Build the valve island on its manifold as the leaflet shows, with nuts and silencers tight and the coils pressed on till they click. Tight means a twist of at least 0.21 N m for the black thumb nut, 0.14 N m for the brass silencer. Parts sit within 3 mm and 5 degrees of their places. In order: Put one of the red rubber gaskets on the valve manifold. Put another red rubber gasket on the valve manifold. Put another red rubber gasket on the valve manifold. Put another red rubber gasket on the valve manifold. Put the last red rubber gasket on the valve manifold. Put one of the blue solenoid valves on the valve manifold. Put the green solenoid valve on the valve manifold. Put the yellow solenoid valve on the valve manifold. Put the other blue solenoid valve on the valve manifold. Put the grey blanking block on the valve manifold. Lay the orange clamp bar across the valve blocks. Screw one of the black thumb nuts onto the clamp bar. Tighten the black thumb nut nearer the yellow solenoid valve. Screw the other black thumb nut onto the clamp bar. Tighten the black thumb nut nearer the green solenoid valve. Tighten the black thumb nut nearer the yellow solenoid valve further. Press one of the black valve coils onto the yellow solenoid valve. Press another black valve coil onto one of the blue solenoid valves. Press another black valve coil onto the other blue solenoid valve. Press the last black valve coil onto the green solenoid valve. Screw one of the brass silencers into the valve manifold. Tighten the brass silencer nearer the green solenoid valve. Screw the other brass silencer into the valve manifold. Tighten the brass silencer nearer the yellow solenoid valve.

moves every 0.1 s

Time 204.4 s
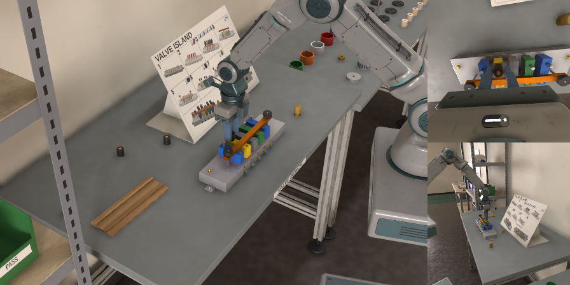C538 R514769597500600500555500583028e564644566

hold
hold
R500491500
R502483503
R509482513
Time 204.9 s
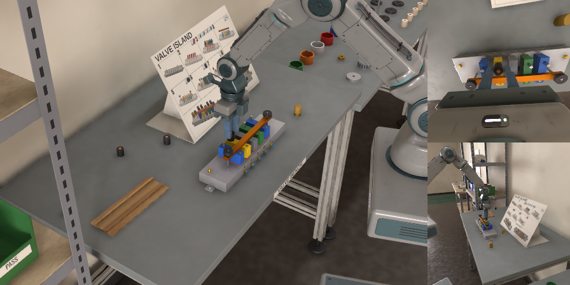C538 R514765597500600500555500583028e565642565

R518487525
R526492538
R532495546
R535498549
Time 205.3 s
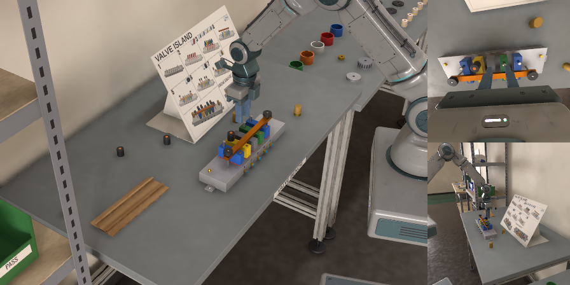C538 R525761612500600500555500583028e572639573

R535499549
R533500547
R530503543
R522510531
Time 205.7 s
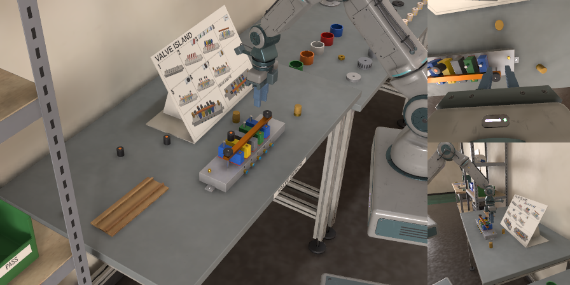C538 R539761632500600500555500583028e578639585

R513514518
R505510507
R501503502
hold
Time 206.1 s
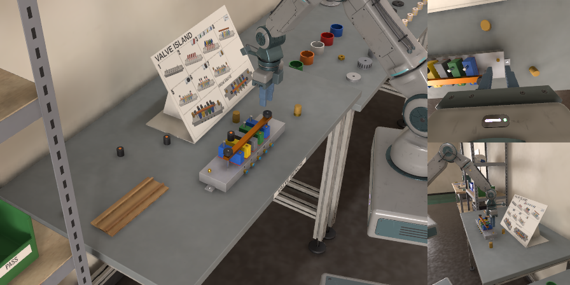C538 R542765637500600500555500583028e579642589

hold
hold
B505500507
B515500520
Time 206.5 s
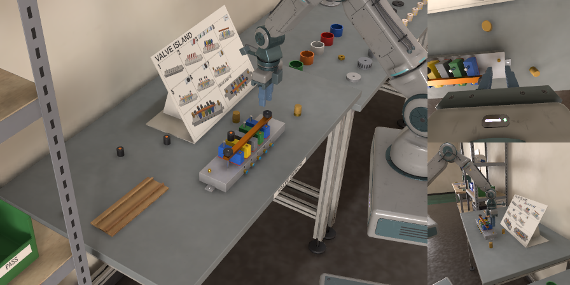C538 R540765636499600500555500584028e578642589

B526501537
R497501499 B535502551
B542502561
R499500499 B547503566
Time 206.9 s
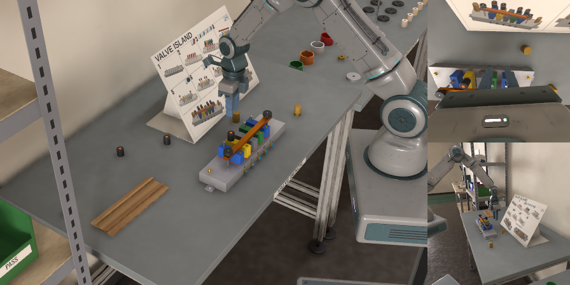C538 R511765620500600500541500591028e558642581

R499500499500499499500 B551503572
B553504575
R500500499500500500500 B552504573
B548503567
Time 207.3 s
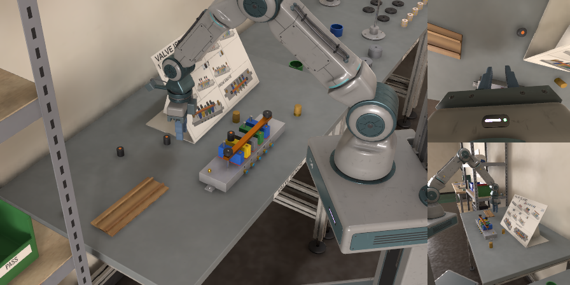C538 R474765591500600500519500598028e529642563

B543502558
B535502549
R501500501 B526501538
B516501522
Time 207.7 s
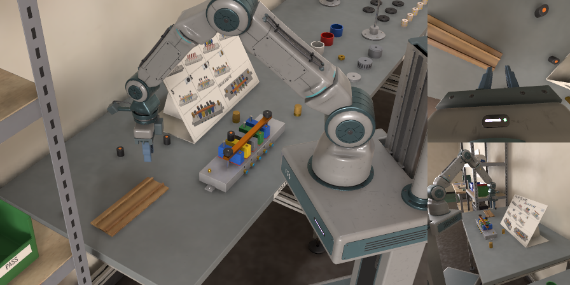C538 R455765569500600500506500600028e512642547

B507501507
R501499503
hold
hold
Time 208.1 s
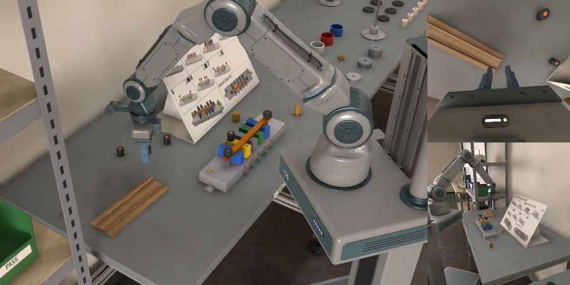C538 R455765569500600500505500600028e510642546

hold
R488502492500499500513 B500500500
R474504484500498500500
R460507475500496500500
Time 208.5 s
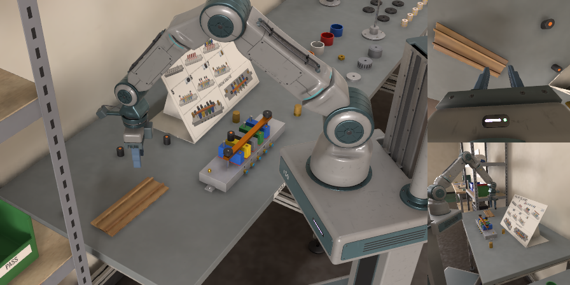C538 R447766565500600500503500600041e507645545

R451508470500495500500
R447508467500495500500
R446508466500495500500
R446508466500495501500
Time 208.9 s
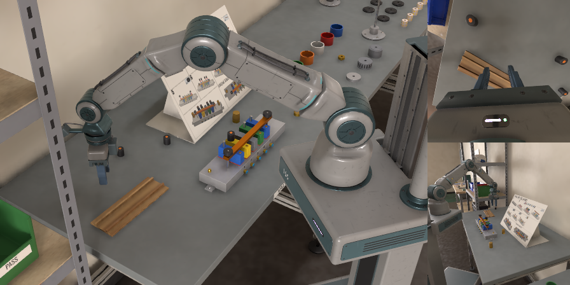C538 R425770551501600500496500600041e497659538

R446509467500495501500
R450511469500495501500
R457514473500496500500
R472514483500497501500
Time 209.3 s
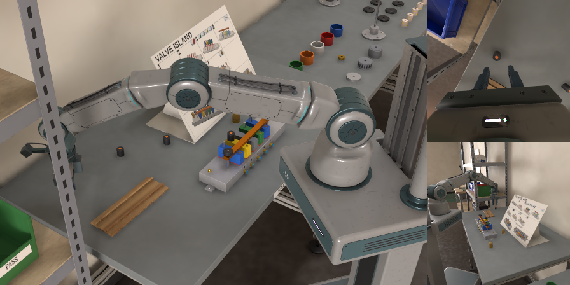C538 R405775538501600500489500599041e487682533

R487514492
R496509498
R498506499
R499503500
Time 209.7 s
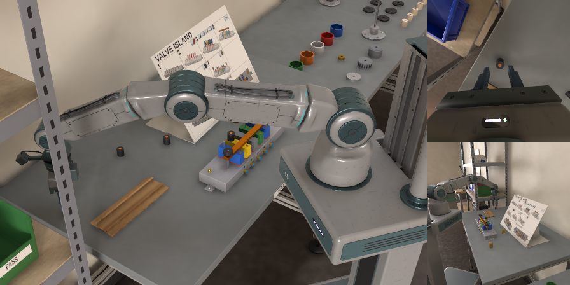C538 R403779537500600500488500599041e486690533

hold
hold
hold
hold
R498505502
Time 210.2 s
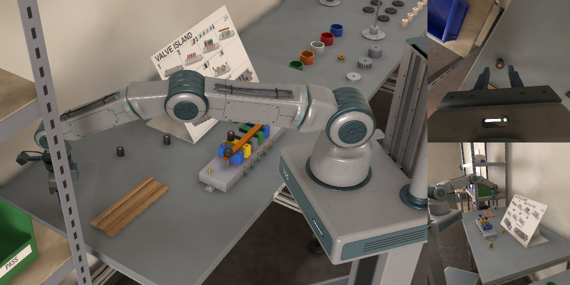C538 R403779537500600500488500599041e486690533

R497511503
R498518502
R499519501
R500513500
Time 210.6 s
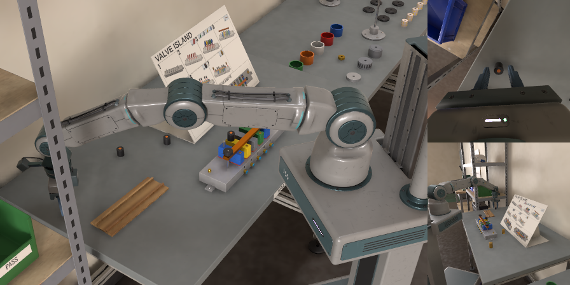C538 R402785538500600500488500599041e485696534

R500506500
R500501500500500500500
hold
hold
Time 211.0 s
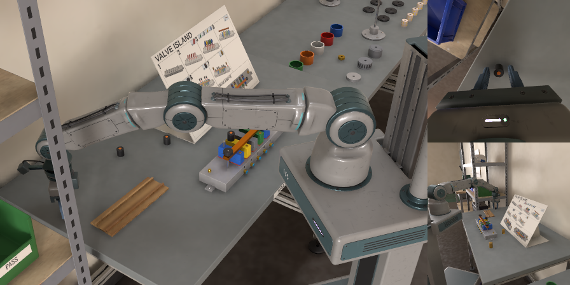C538 R402787538500600500488500599041e485698534

R500500500500500500460
hold
hold
hold
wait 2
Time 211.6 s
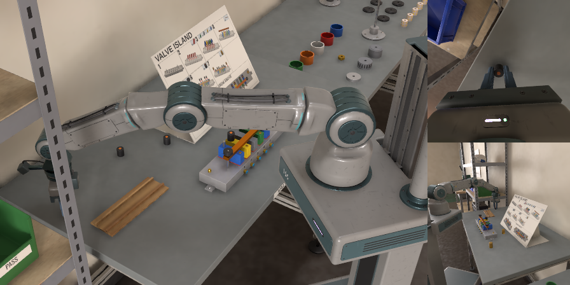C538 R402787538500600500488500599021e485698534

R504491502500501500500
R509482505500502500500
R522478512500504500500
R537482519500507500500
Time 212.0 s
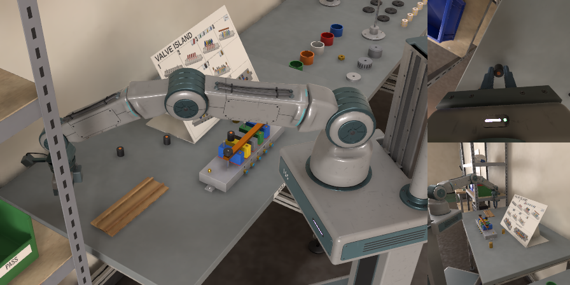C538 R407781540500600500492500600021e487686534

R549484524500509500500
R555485526500510499500
R558486527500511499500
R558486528500511499500
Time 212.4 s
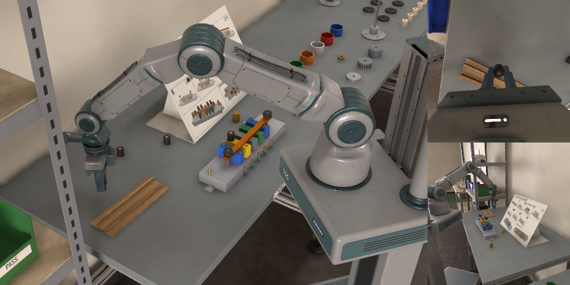C538 R429775551499600500506500600021e496660537

R559486529500511499500
R558487529500511499500
R558487528500511499500
R558486528500511499500
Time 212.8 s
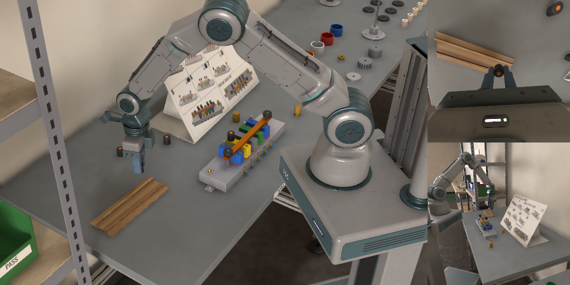C538 R453769563499600500522500598021e508643543

R558486528500511499500
R557487528500511499500
R557487528500510499500
R557486528500510499500
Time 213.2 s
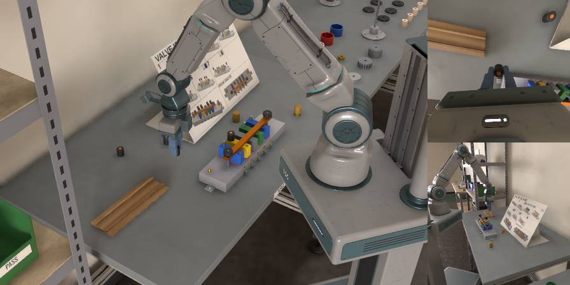C538 R478763575500600500537500593021e521632549

R557486528500511499500
R556487528500511500500
R550492524500509500500
R542497520500508499500
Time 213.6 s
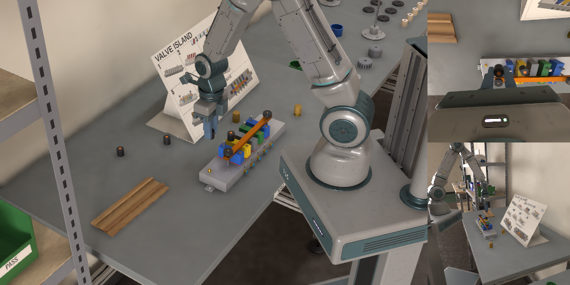C538 R502758586499600500551500586021e535624554

R526505513500505499500
R511511505
R502511501
R500506500
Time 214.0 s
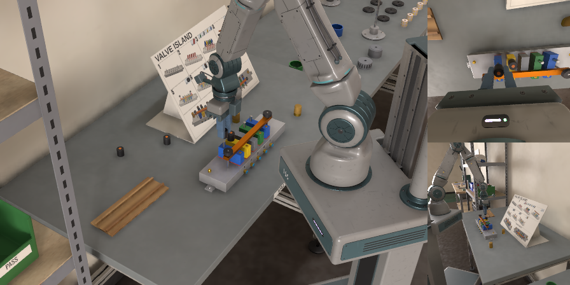C538 R509761590500600500555500584021e535625558

R500503500
hold
R499501500
hold
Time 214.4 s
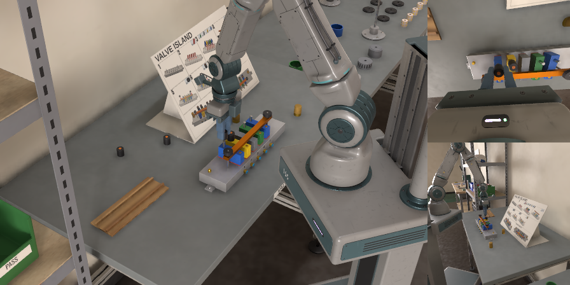C538 R508762590500600500555500584021e535625558

R500500500
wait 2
R501500498
R501501497
R501501498
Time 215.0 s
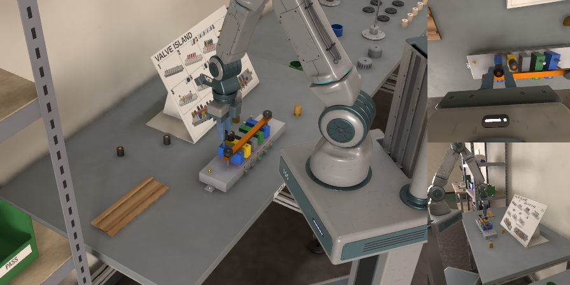C538 R509762589500600500555500584021e535625558

R501501499
R500501500499501500500
hold
R500500500500500500500
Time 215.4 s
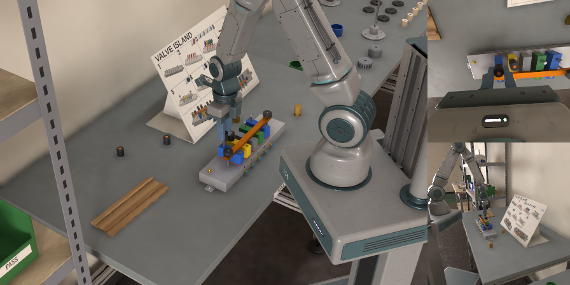C538 R509763589500600500555500583021e535625559

hold
hold
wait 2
R500501499
R500504499
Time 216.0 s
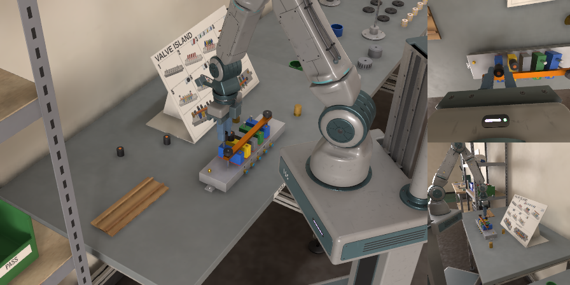C538 R509763589500600500555500583021e535625559

R500508500
R500509501
R500509500
R500508500
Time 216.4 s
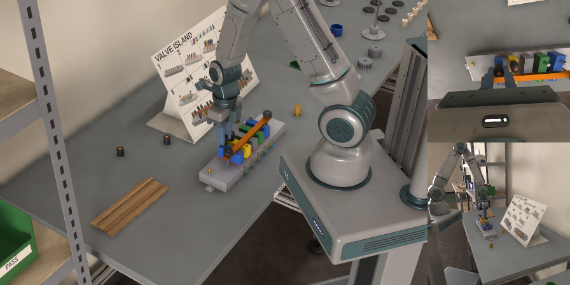C538 R509766589500600500555500583021e532627561

R500508500
hold
hold
hold
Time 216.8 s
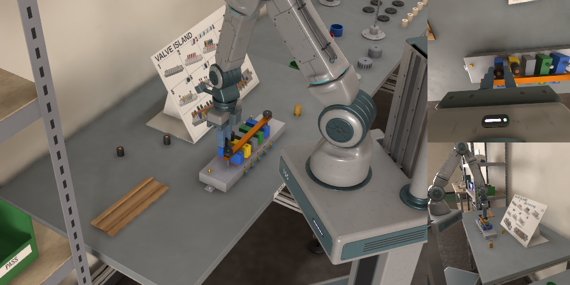C538 R509768589500600500555500583021e531629562

R501504500
R500507500
R500509500
R500511500
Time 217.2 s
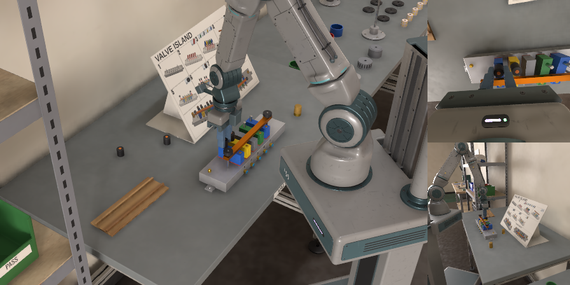C538 R509769589500600500555500583021e531629563

hold
hold
hold
R501503499
R501498499
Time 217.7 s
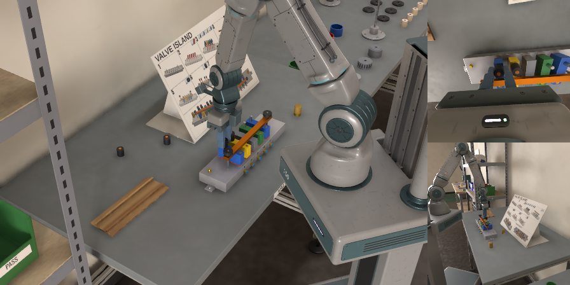C538 R509769589500600500555500583021e531629563

R501497499
hold
hold
R501497499500500499510
R500497499500500499507
